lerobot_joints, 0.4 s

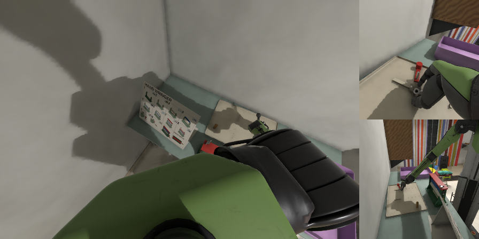R joints -12 41 55 -56 142, 225 -649 21, 28 -24 -93, -65 -76 0, 18, tips 15 24 125, 15 70 125, 6 44 74, -10 40 66. Torso joints 854. Base. Camera 109 -19 828, 42 -13 -90, -29 -96 0
{"j1.pos": -11.8, "j2.pos": 40.7, "j3.pos": 55.1, "j4.pos": -56.0, "j5.pos": 142.0, "grip.pos": 19, "thumb_x.pos": 15.0, "thumb_y.pos": 23.9, "thumb_z.pos": 124.7, "index_x.pos": 15.3, "index_y.pos": 69.8, "index_z.pos": 125.0, "middle_x.pos": 6.3, "middle_y.pos": 43.7, "middle_z.pos": 74.3, "ring_x.pos": -10.1, "ring_y.pos": 40.4, "ring_z.pos": 65.8, "t1.pos": 854.1, "forward.pos": 0.0, "left.pos": 0.0, "turn_left.pos": 0.0}

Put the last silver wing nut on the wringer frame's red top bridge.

{"j1.pos": -10.4, "j2.pos": 40.3, "j3.pos": 52.5, "j4.pos": -54.2, "j5.pos": 141.1, "grip.pos": 19, "thumb_x.pos": 14.7, "thumb_y.pos": 22.8, "thumb_z.pos": 124.3, "index_x.pos": 15.2, "index_y.pos": 70.0, "index_z.pos": 125.0, "middle_x.pos": 6.2, "middle_y.pos": 44.3, "middle_z.pos": 74.0, "ring_x.pos": -9.4, "ring_y.pos": 40.1, "ring_z.pos": 65.7, "t1.pos": 853.9, "forward.pos": 0.3, "left.pos": 0.0, "turn_left.pos": 0.0}
